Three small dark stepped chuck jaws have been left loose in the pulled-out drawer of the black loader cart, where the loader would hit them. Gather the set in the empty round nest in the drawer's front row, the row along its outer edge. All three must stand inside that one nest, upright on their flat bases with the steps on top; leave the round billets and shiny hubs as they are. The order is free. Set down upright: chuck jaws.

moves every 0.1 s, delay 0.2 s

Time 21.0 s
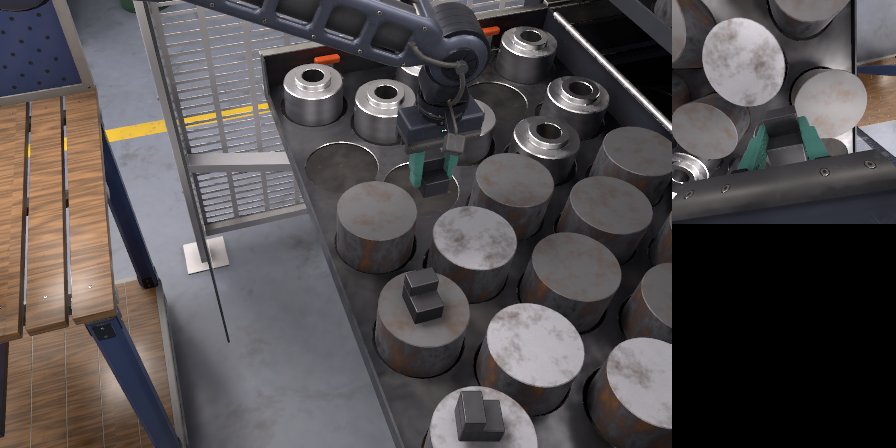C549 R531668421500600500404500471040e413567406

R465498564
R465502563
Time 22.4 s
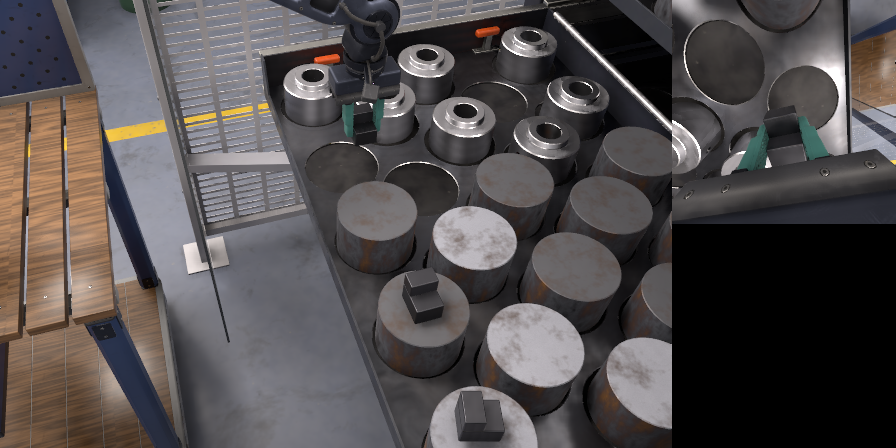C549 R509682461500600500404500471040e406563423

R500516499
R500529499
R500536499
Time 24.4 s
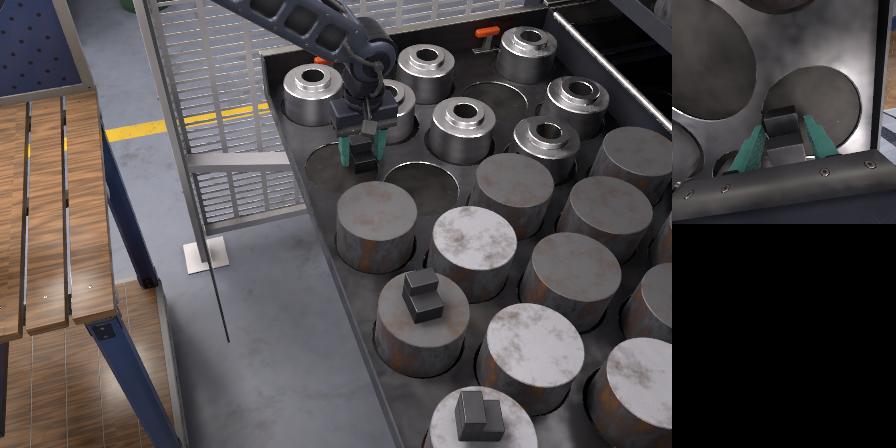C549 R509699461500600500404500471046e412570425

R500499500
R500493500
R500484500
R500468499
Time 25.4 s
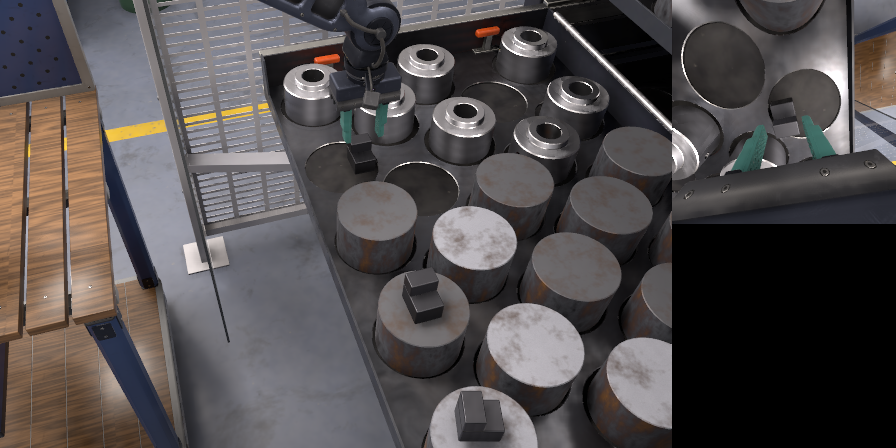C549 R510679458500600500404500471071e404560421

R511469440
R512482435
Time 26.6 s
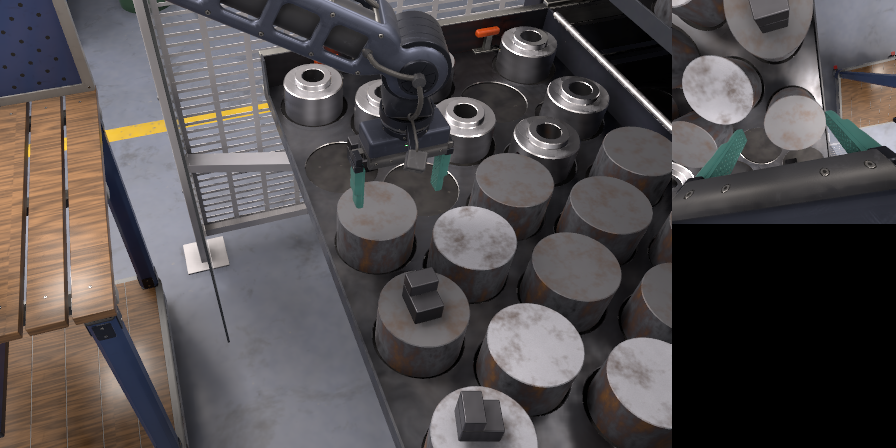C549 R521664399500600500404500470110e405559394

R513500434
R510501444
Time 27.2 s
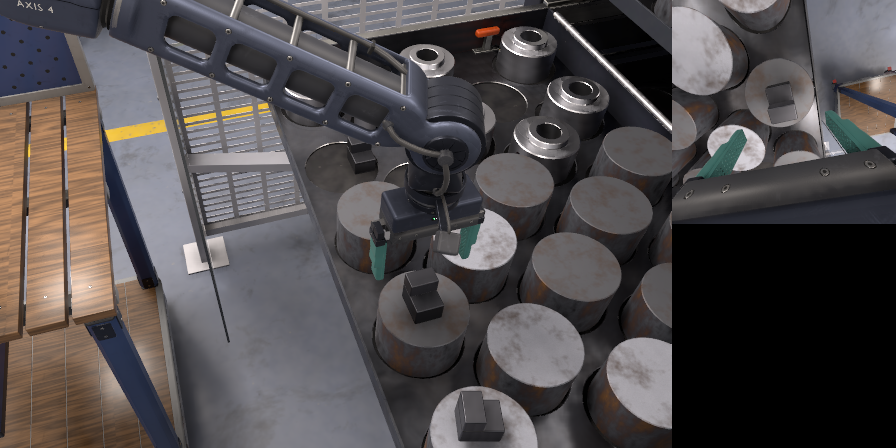C549 R526664371500600500404500471110e409564382

hold
hold
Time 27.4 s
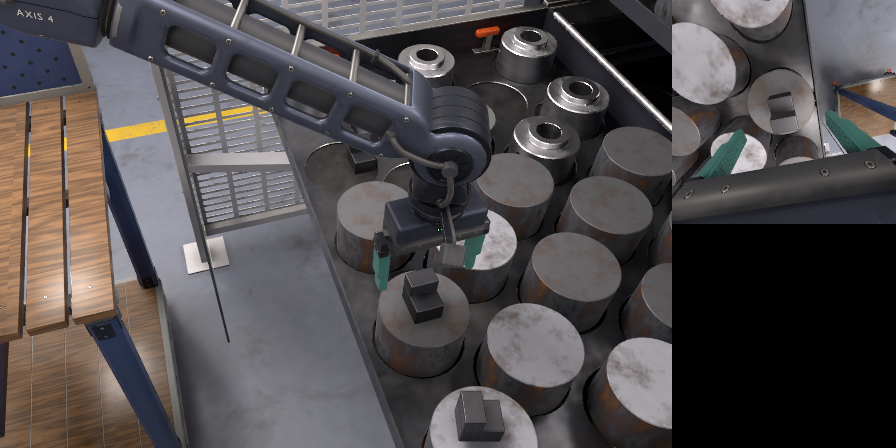C549 R527664368500600500404500471110e409564381

hold
R500508500500501500460
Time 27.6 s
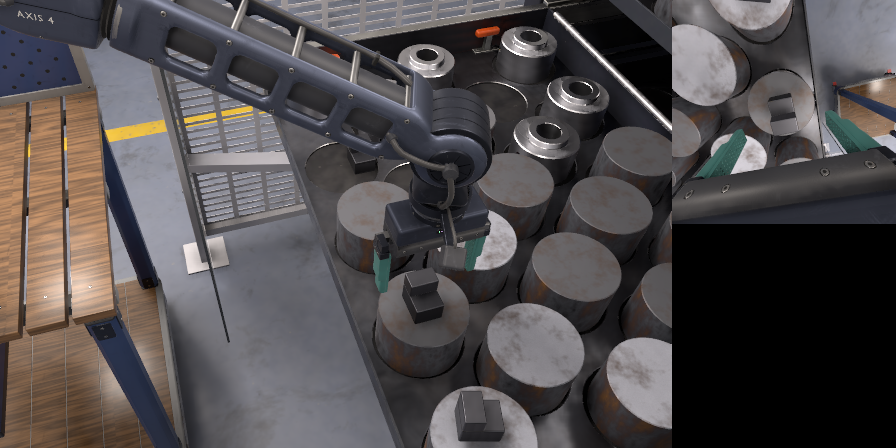C549 R527664368500600500404500471110e409564381

R501517499500501500460
R501528499500502500460
R501533499500502500460
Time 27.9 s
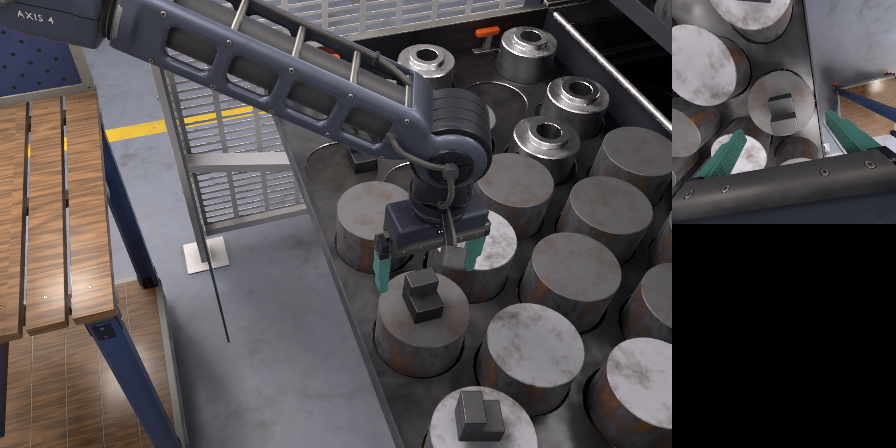C549 R527665368500600500404500471110e410565381

R500531500500501500480
R500525500
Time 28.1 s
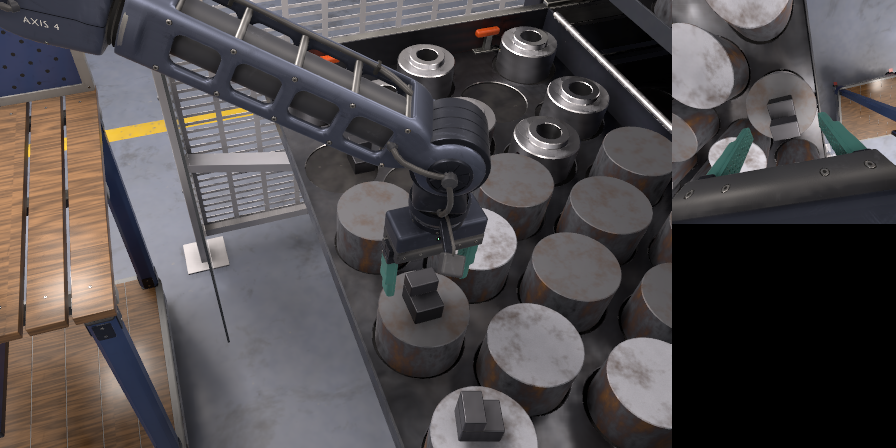C549 R527668368500600500404500471080e410566381

R500516500
hold
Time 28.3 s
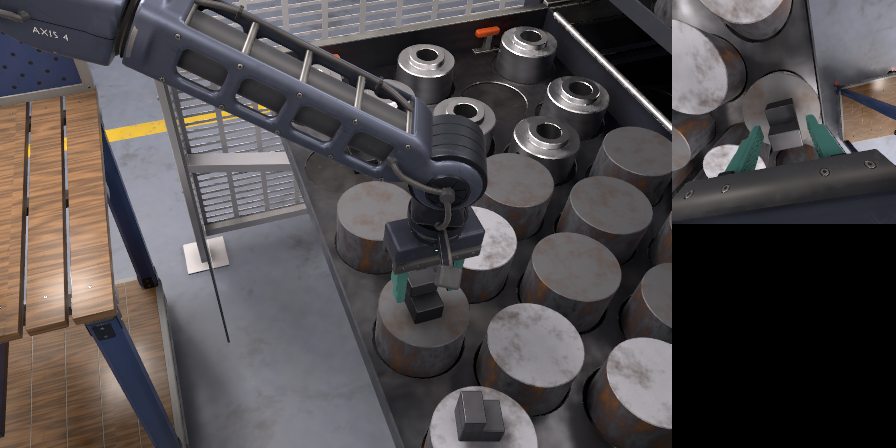C549 R527675368500600500404500472060e412568381

hold
R500500500500500500460
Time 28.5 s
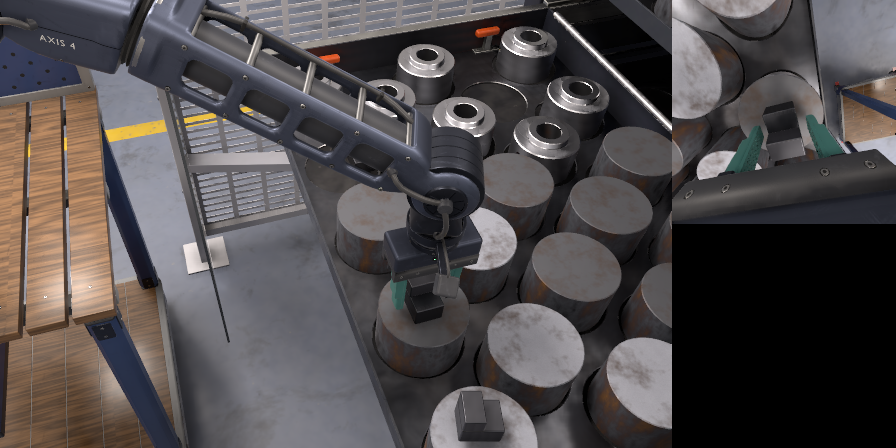C549 R527677368500600500404500472060e413569381

R500500500500500500460
R500500500500500500460
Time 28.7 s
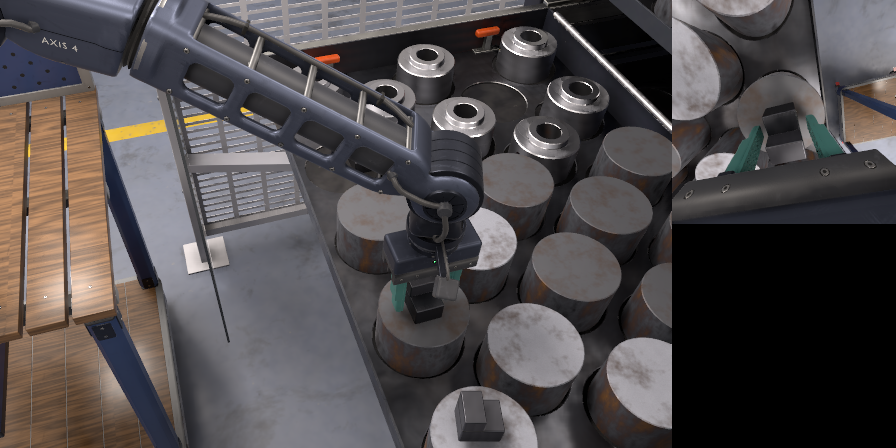C549 R527678368500600500404500472050e413569381

hold
hold
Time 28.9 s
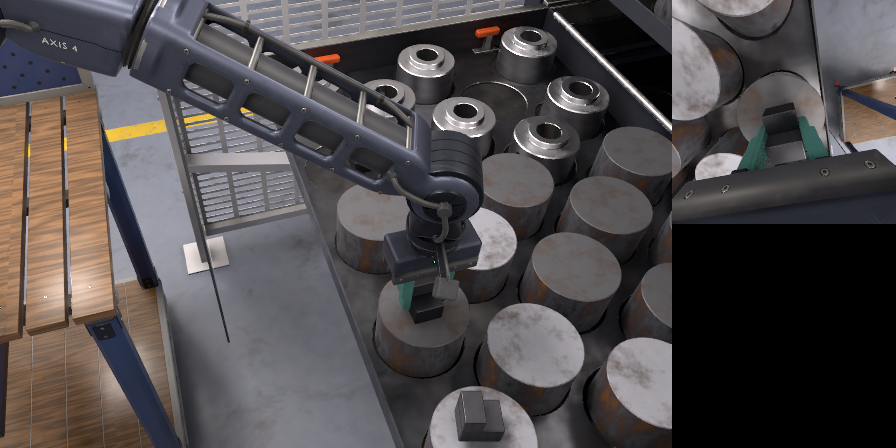C549 R527678368500600500404500472040e413569381

hold
R499490502
R498480506
R493470521500499500500
R488468538
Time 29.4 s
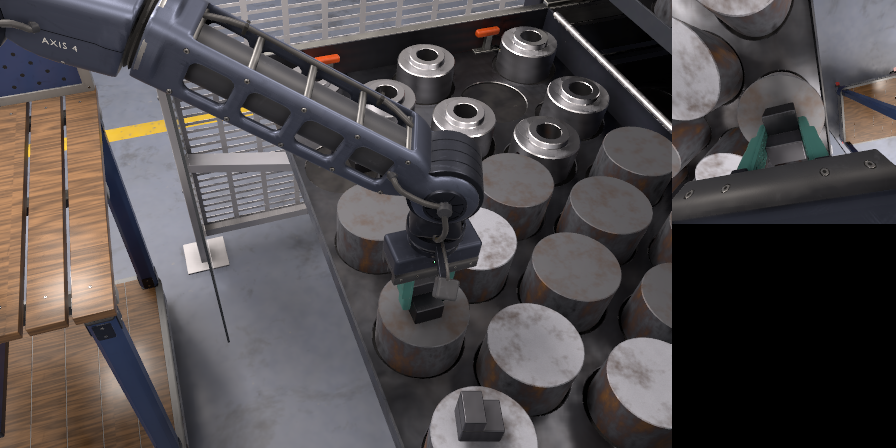C549 R527677368500600500404500472040e412568381

R482474555500497500500
R478483565500497500500
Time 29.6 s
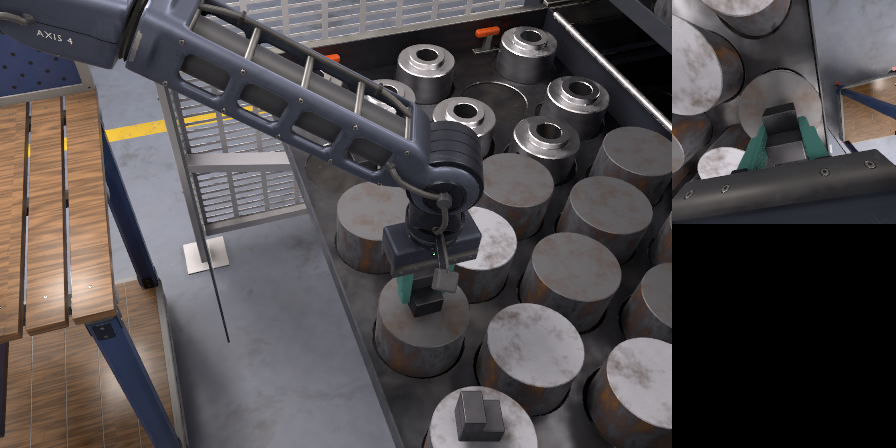C549 R526673371500600500404500472040e410565383

R476490571500496500500
R476495572500496500500
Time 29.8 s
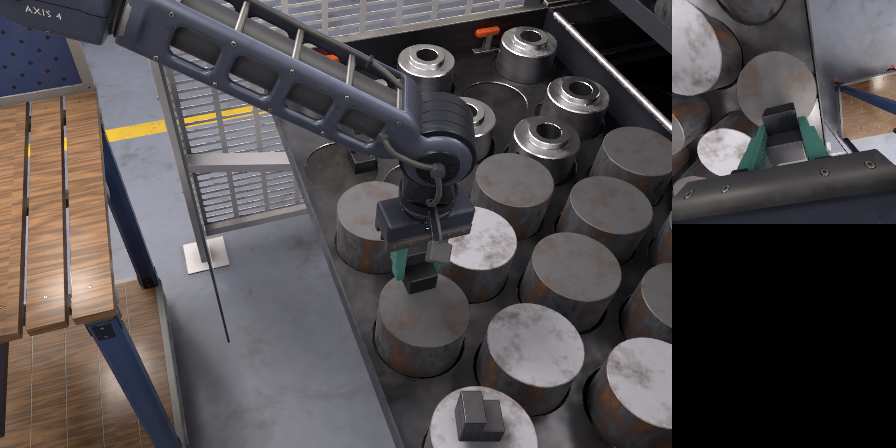C549 R523669380500600500404500471040e407561388

R476497573500496500500
R475497573500496500500
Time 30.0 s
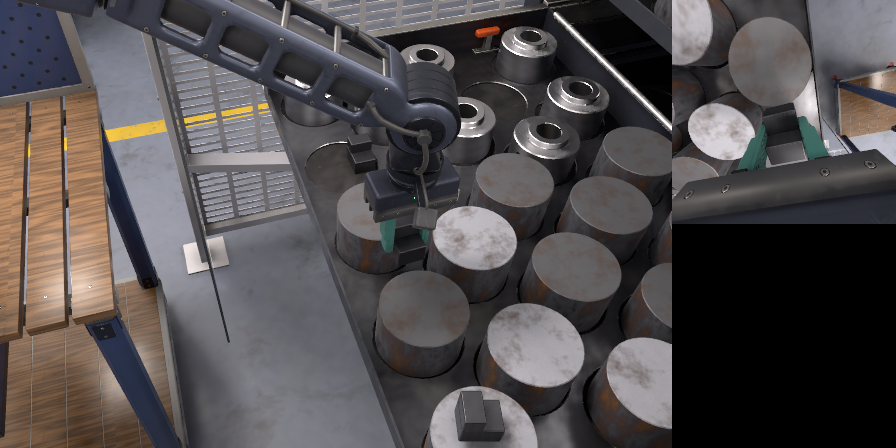C549 R520668391500600500405500469040e404558393

R475498573500496500500
R475497572500495500500
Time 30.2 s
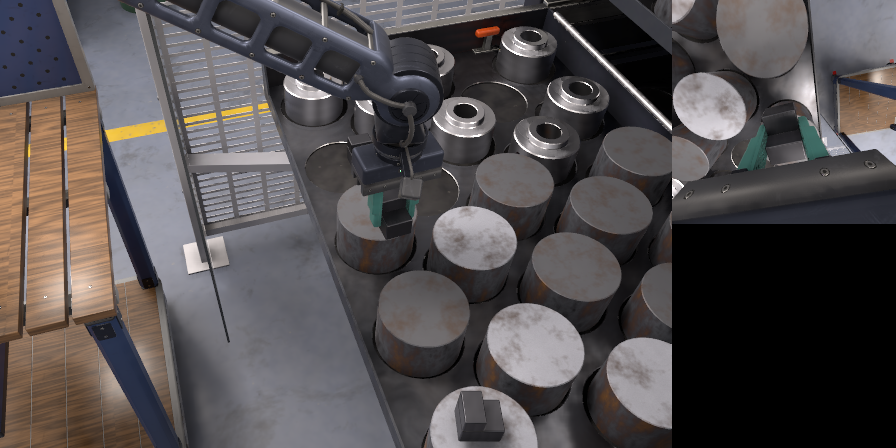C549 R516668402500600500406500467040e402556397

R476498572500495500500
R476497573500495500500
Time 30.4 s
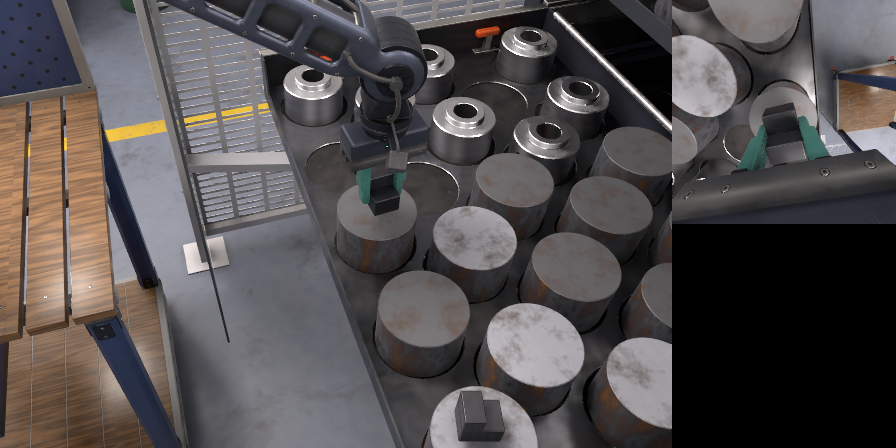C549 R512668414500600500406500465040e399554402

R476497573500495500500
R475499573500496501500
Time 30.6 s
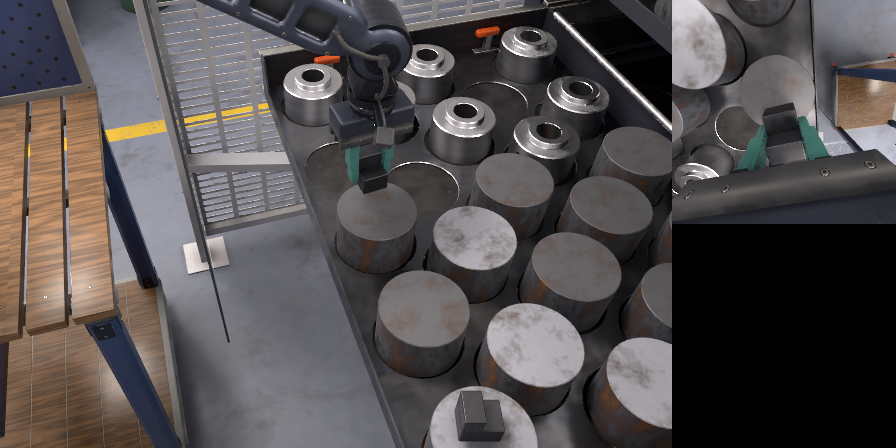C549 R508668425500600500408500462040e397552406

R475502572500496501500
R476507571501496500500
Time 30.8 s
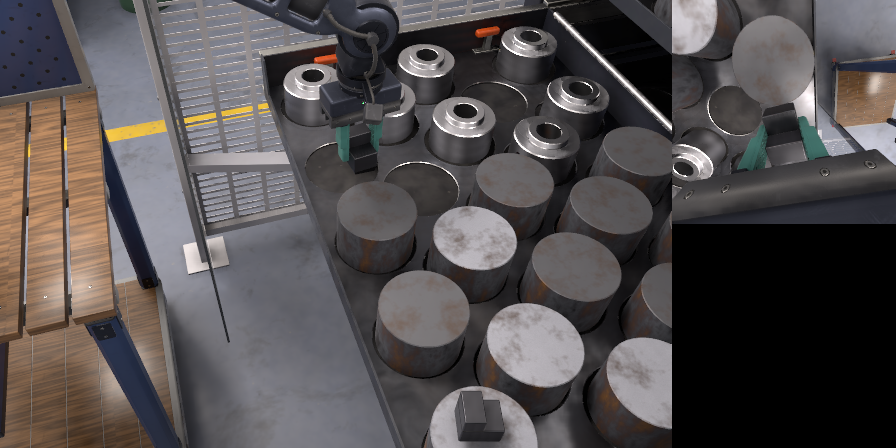C549 R504668437500600500409500459040e396551411

R478519564
R482529554501497500500
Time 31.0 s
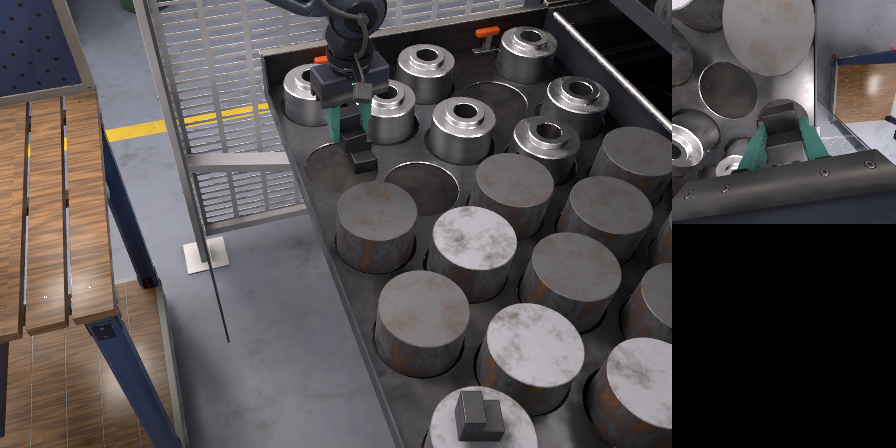C549 R501668448500600500409500458040e395551415

R488534536
R493531520
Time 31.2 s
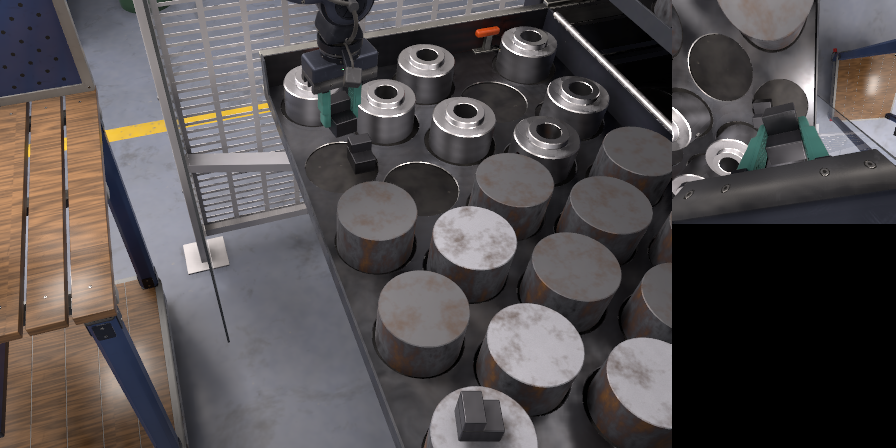C549 R497671458500600500410500456040e395552419

R497520508
R498510503
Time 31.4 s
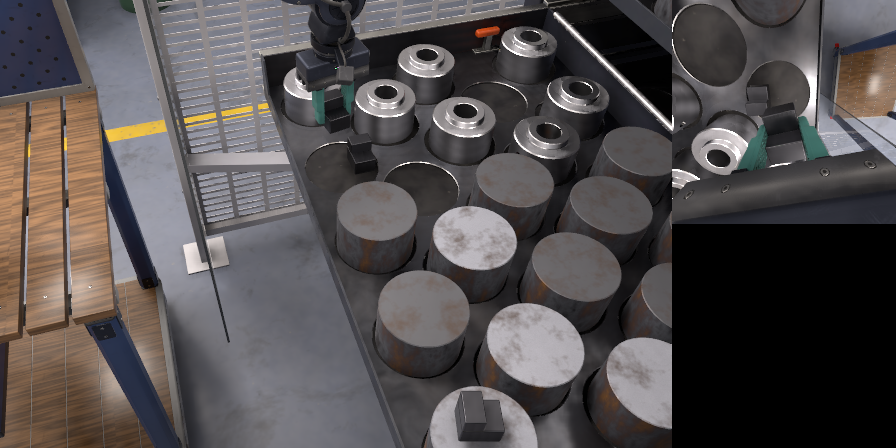C549 R495677464500600500411500455040e397554422

hold
hold
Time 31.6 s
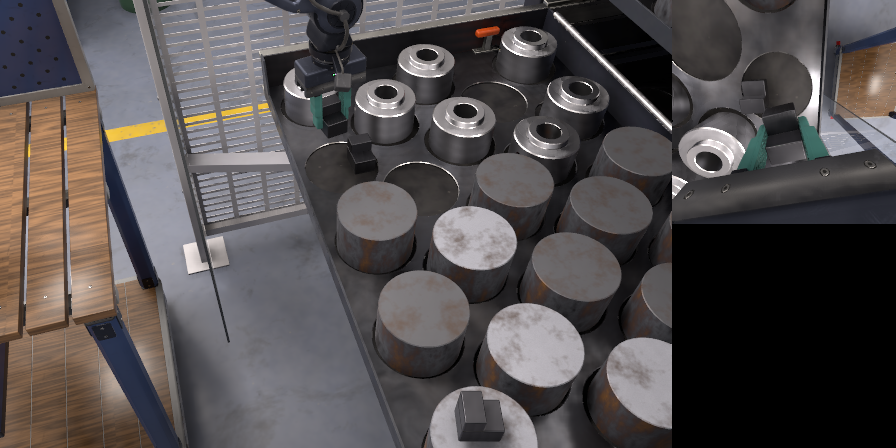C549 R495681465500600500411500455040e398555422

hold
hold
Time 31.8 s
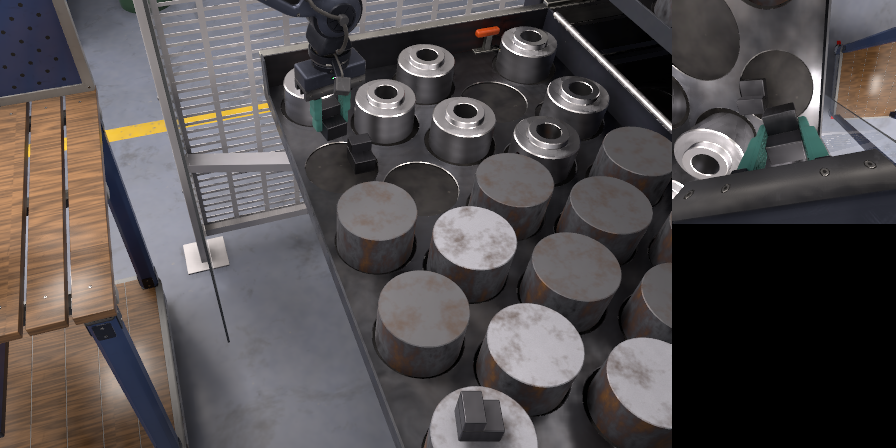C549 R495682466500600500411500455040e398555422

R500506500
R500516500
R500529500499499500500
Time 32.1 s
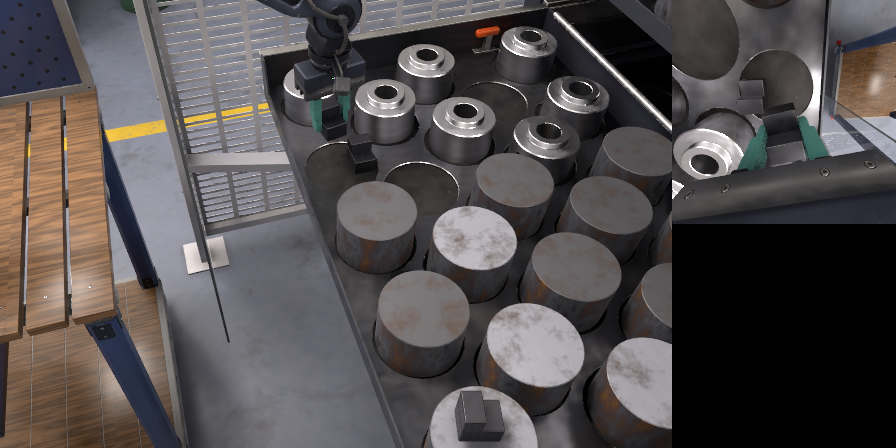C549 R495682466500600500411500455040e398556422

R500536500
R500535500
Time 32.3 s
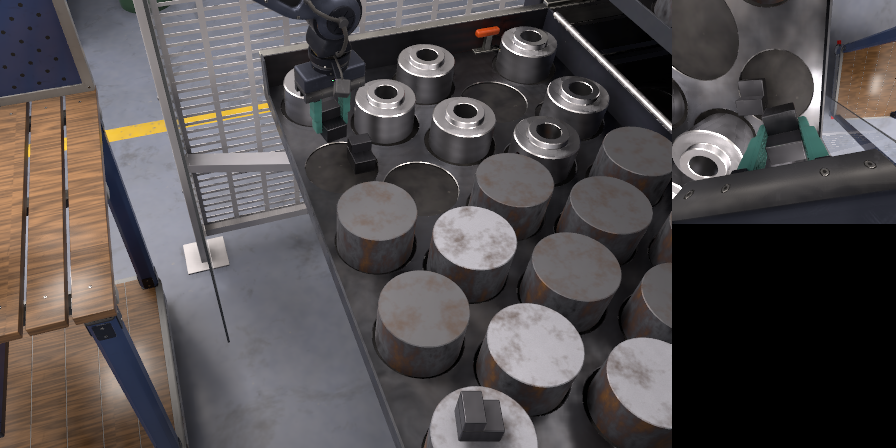C549 R495684466500600500411500455040e399556423

R500529500500500500500
R500521500
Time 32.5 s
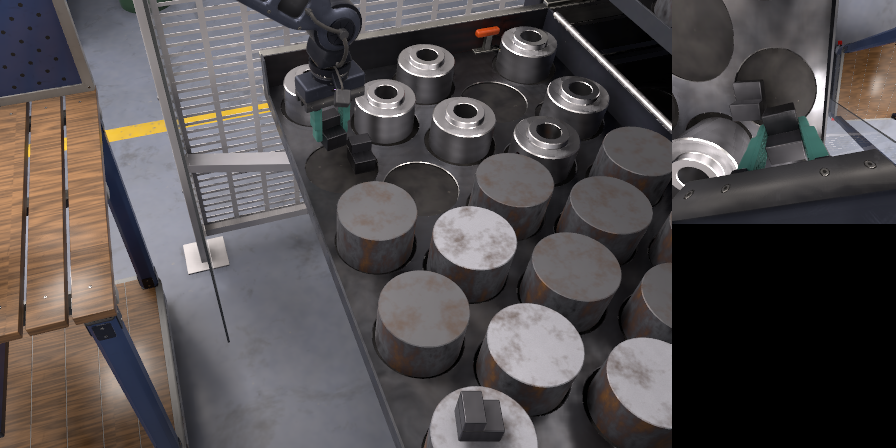C549 R495691466500600500411500454040e403560424

R500515500
R500509500
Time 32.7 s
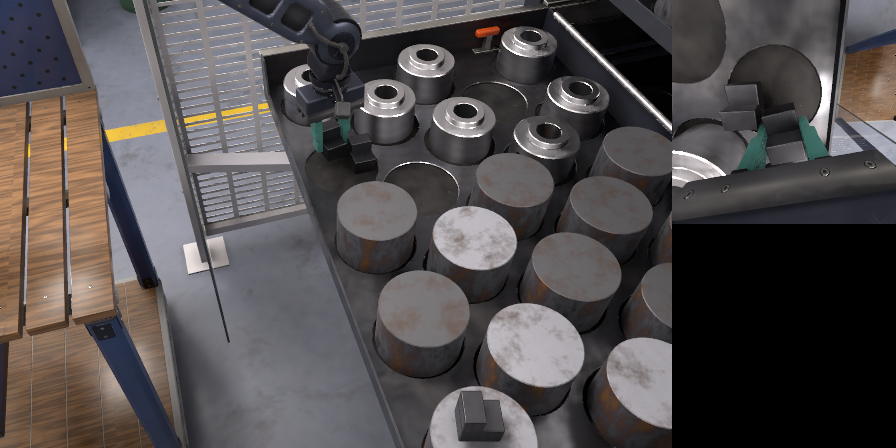C549 R495696466500600500411500454040e404562425

hold
hold
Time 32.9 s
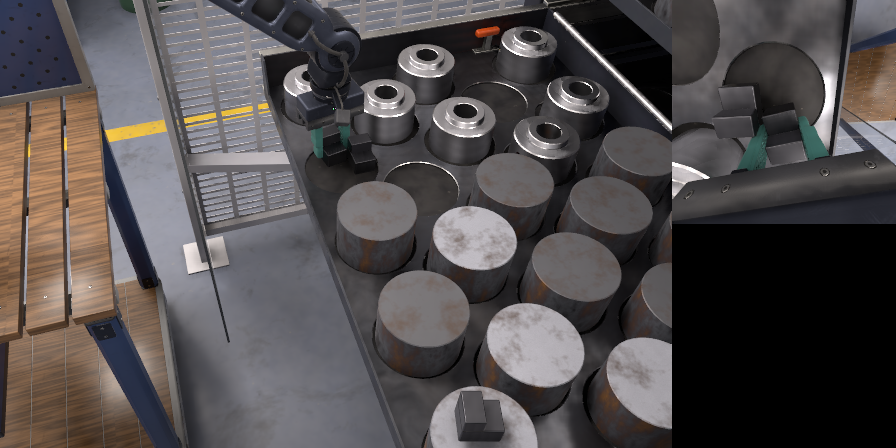C549 R495699465500600500411500454040e405563425

hold
R499501500500500500515
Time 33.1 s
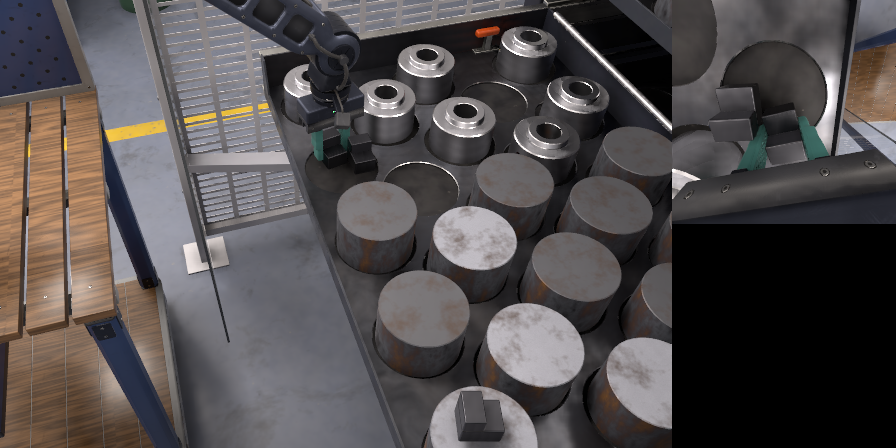C549 R495699465500600500411500454040e405563425

R499501500500500500506
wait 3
R500501500
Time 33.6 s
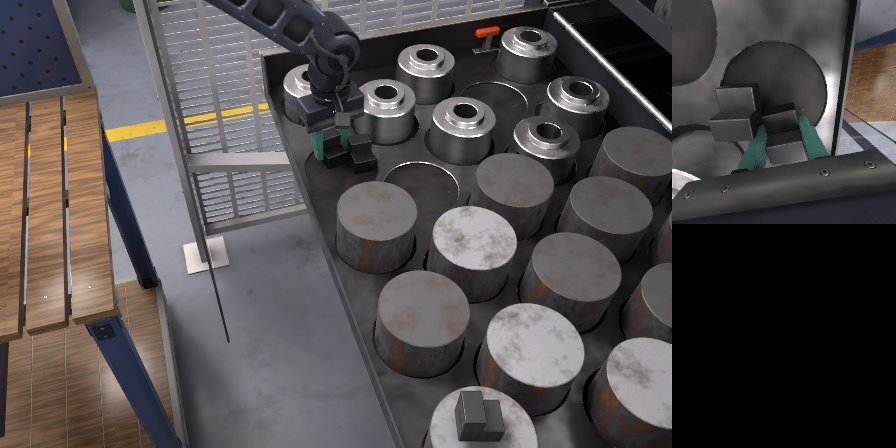C549 R495699465500600500411500454043e405563425

R500495500
R500485500
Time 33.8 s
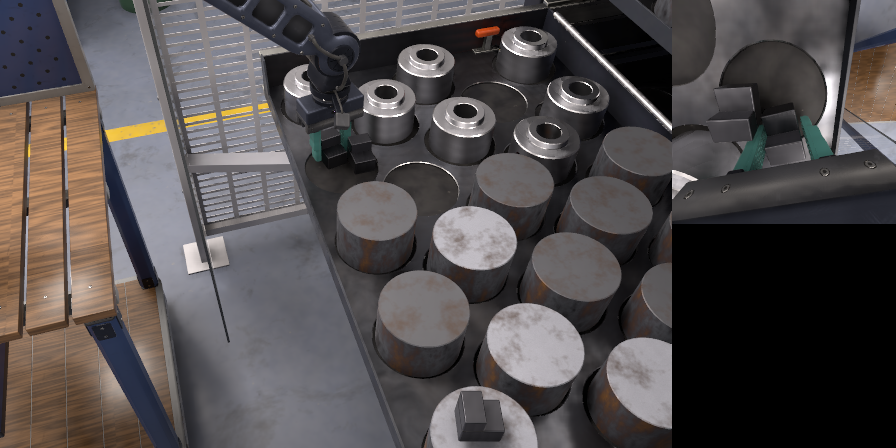C549 R495699466500600500411500454046e405563425

R500469500
R501453499
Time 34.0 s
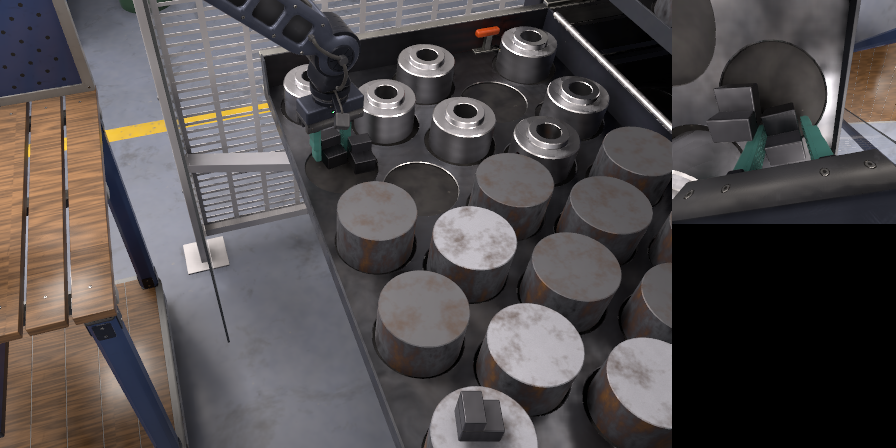C549 R495698465500600500411500454046e405562425

R502440494500498500540
R504433487500494500540
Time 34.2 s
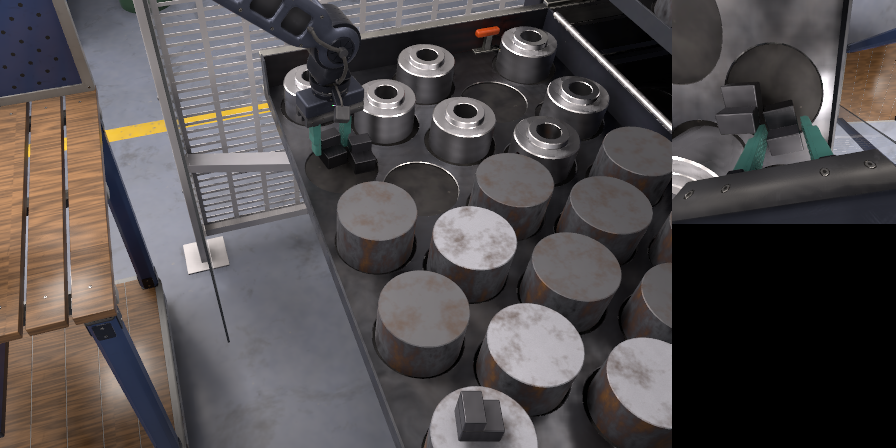C549 R495692465500600500411500454046e402559424

R508434475500491500540
R512441462500489500540
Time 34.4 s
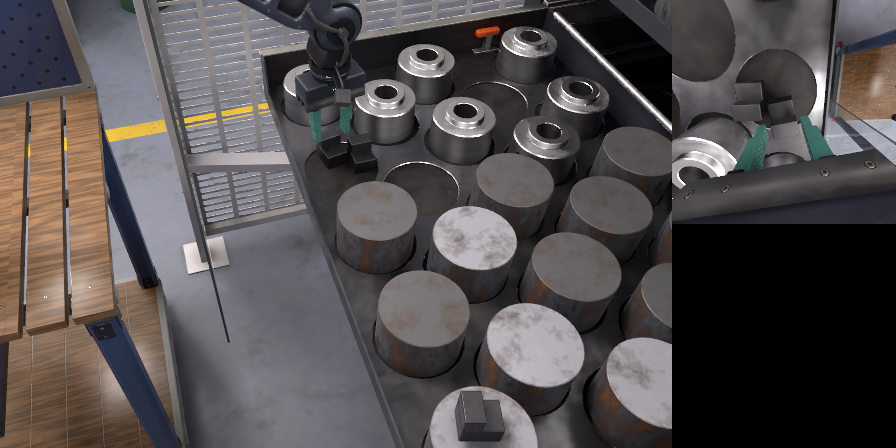C549 R495682464500600500412500452046e398555422

R516454450500488501540
R520468440500487501534
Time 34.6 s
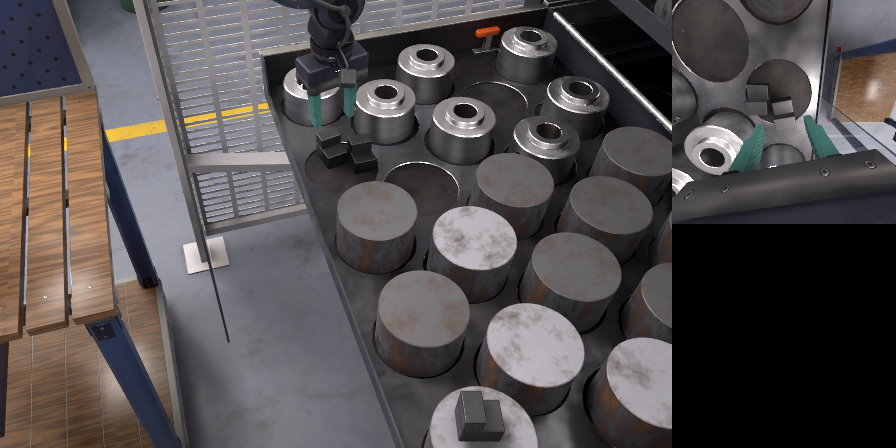C549 R497672459500600500415500447076e395552418

R522481434500486500500
R523491429500485500500
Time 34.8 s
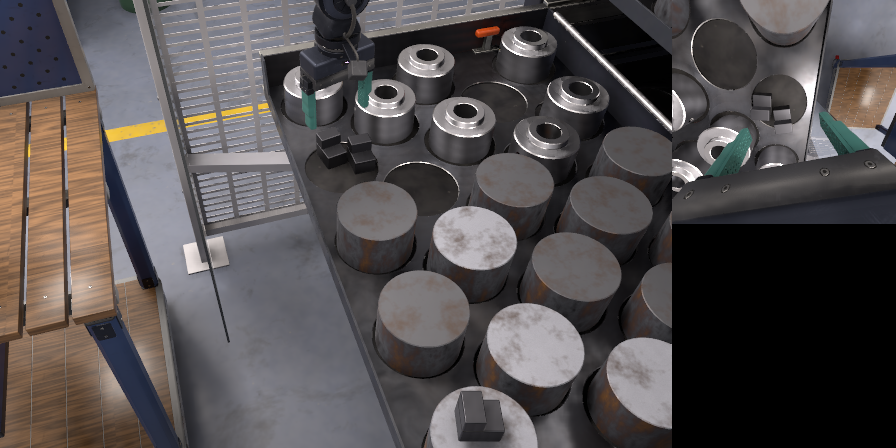C549 R500666451500600500419500442110e394550413

R523497428500484500500
R524500427500483500500
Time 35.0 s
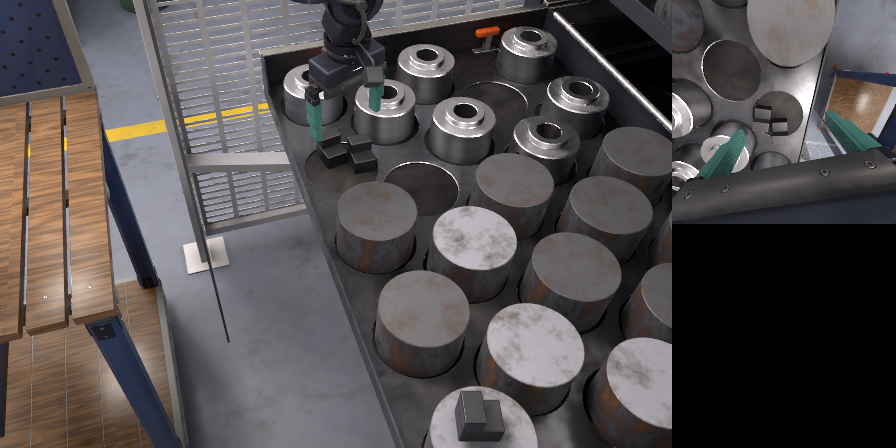C549 R503664440500600500424500435110e395550407

R523500428500483500500
R523501428500483500500
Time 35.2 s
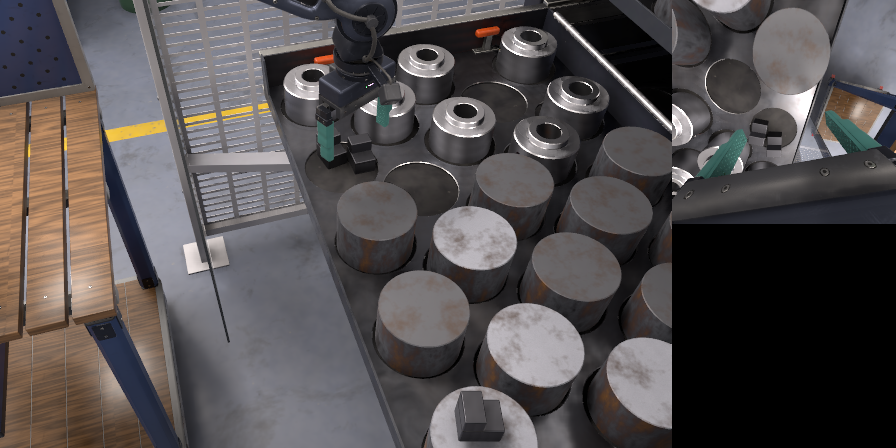C549 R507663428500600500430500429110e397551402

R524501427500483500500
R523501427500482500500
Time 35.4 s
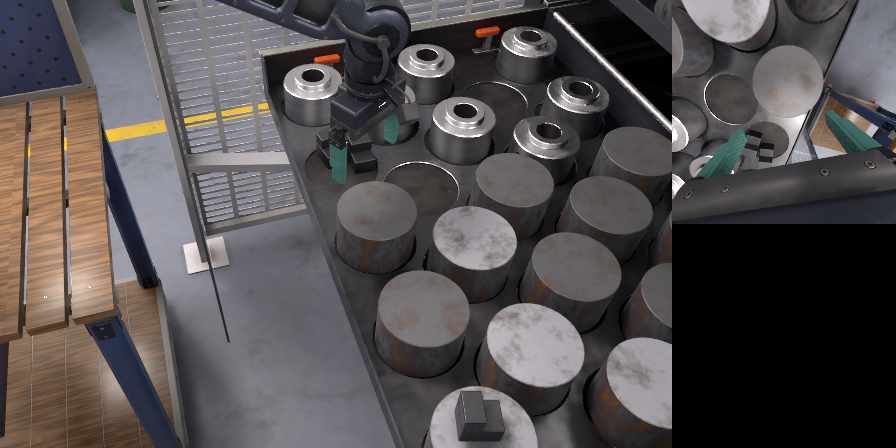C549 R510663420500600500435500424110e398552399

R524500428500482500500
R523501428499482500500
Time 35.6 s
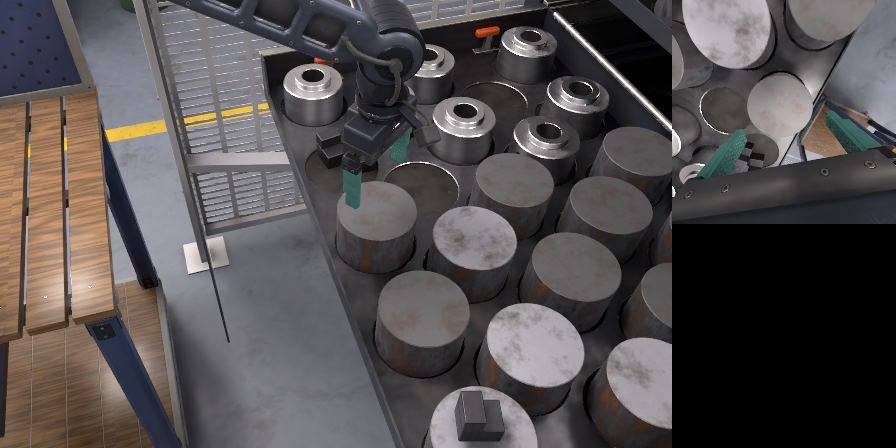C549 R514664406500600500445500417110e401555390

R524500428499482500500
R523500428500483500500
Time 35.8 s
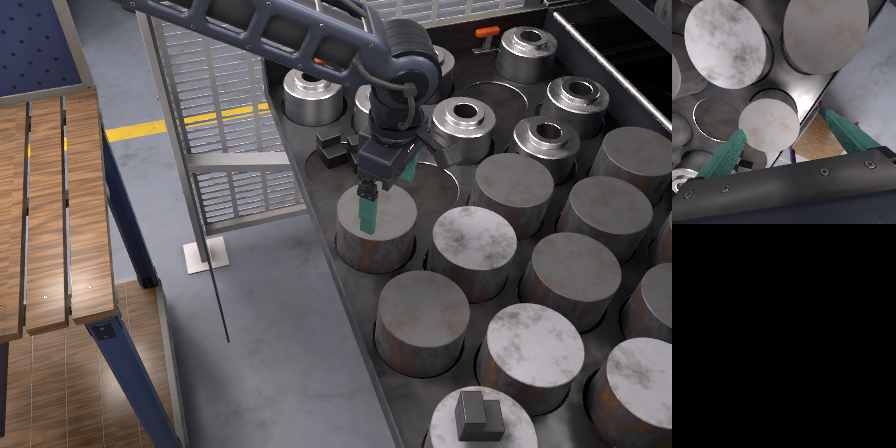C549 R518664394500600500453500412110e403558384

R524500428500483500500
R523501427500484500500
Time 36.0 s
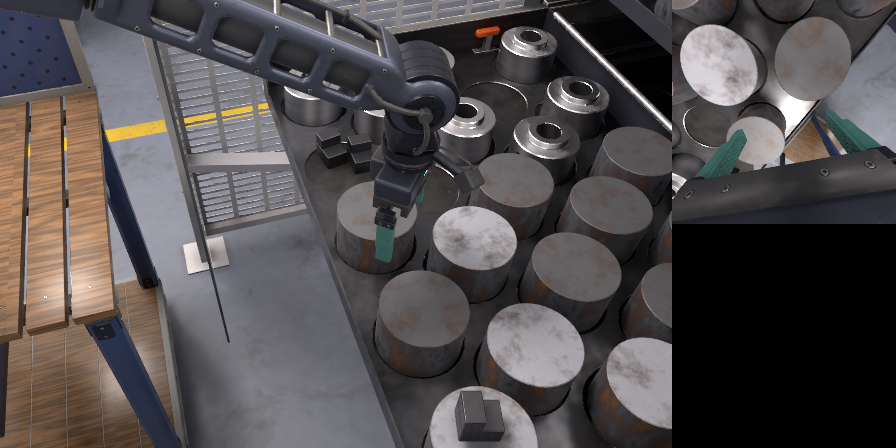C549 R522664383500600500462500407110e405561379

R524501427500484499500
R523501427500485499500
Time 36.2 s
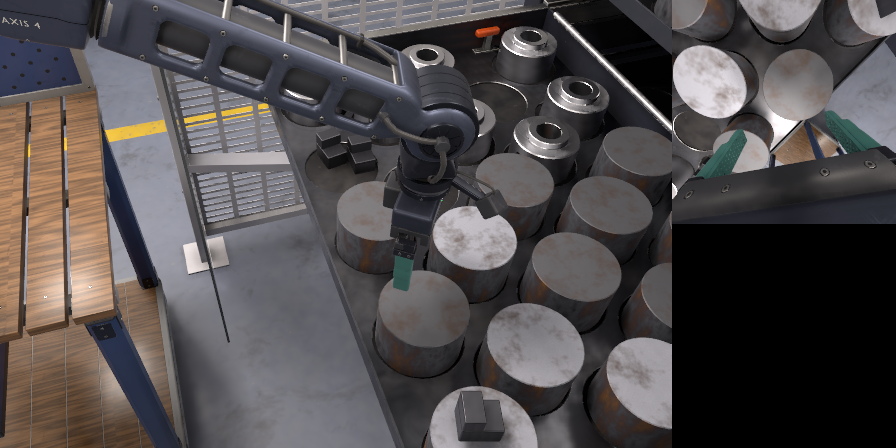C549 R526664372499600500471500404110e407564373

R523500428500485499500
R523501428500486500500
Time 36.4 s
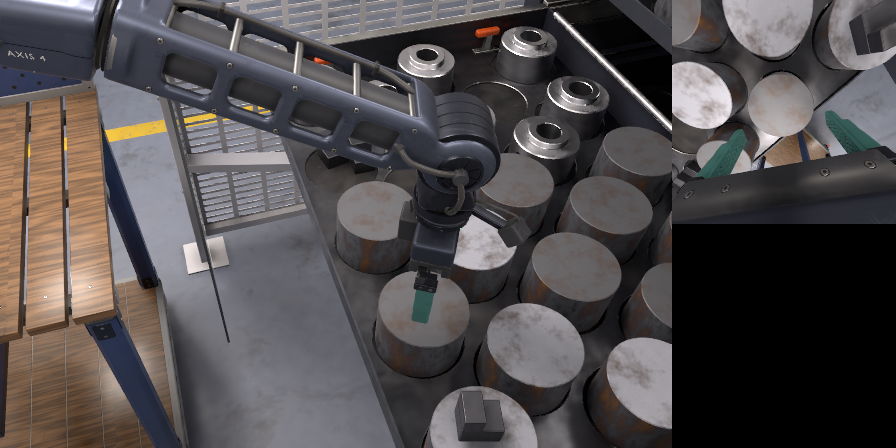C549 R529664360500600500479500402110e410569367

R523501429499487500500
R522501431499489500500
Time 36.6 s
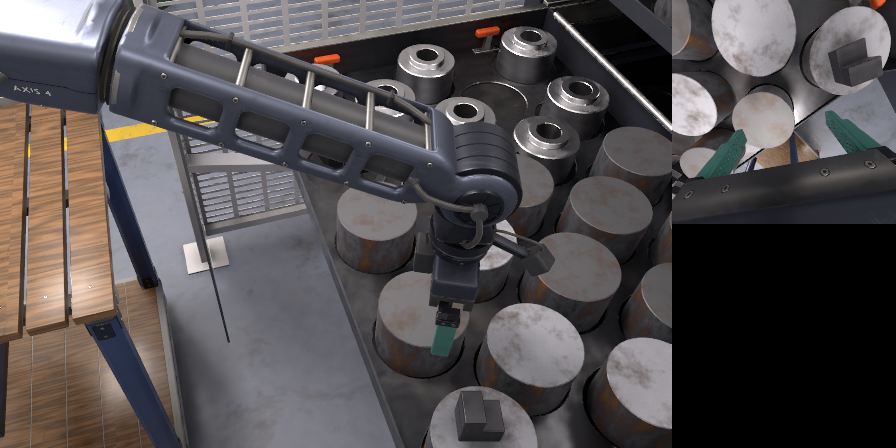C549 R533664349500600501487501401110e412574362

R519500439499491500500
R516500451500494500500
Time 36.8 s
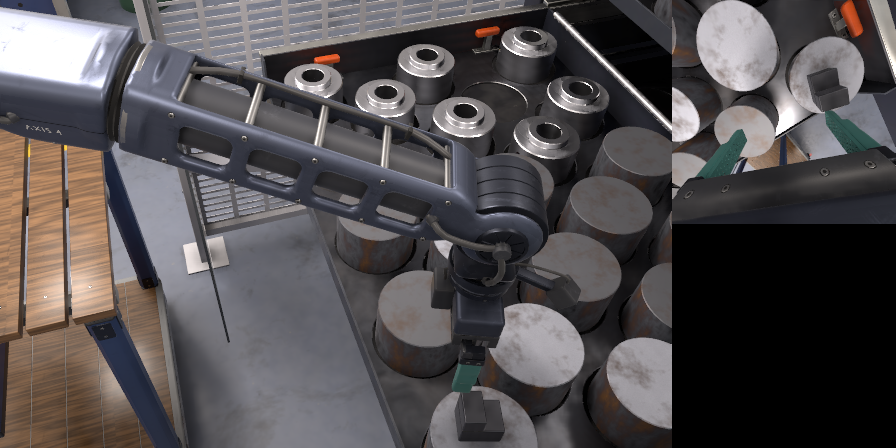C549 R537664338500600500494500400110e415580357

R511500466
hold
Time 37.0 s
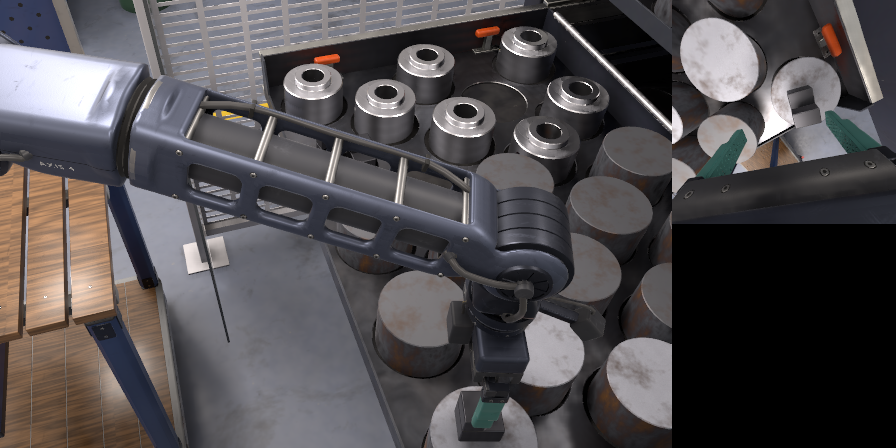C549 R539664329500600500498500400110e418586353

R502500492
hold
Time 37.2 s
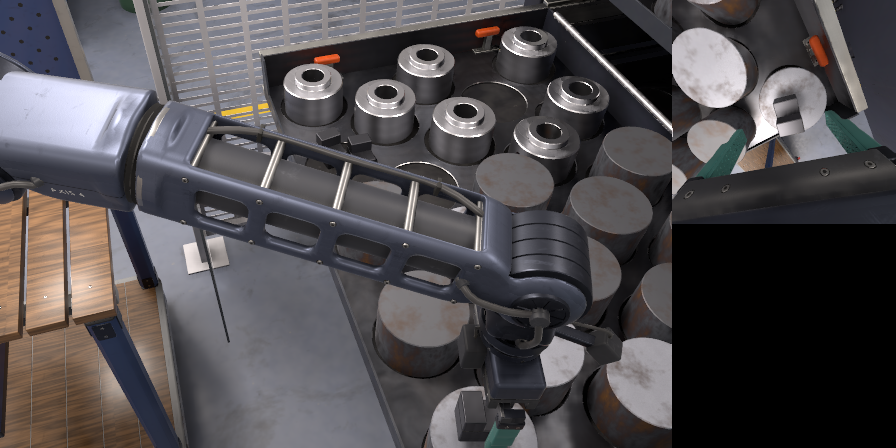C549 R541664325500600500499500400110e419590352

hold
hold
